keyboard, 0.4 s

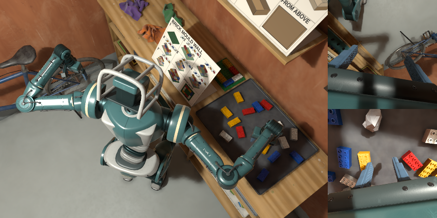R 477 1241 394, 1 100 1, -91 0 41, 46. L -493 1202 771, 0 100 0, -96 0 29, 110. Base. Camera 1320, 0 91 42, 100 0 0

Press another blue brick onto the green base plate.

R> d16 r2 s94 e10
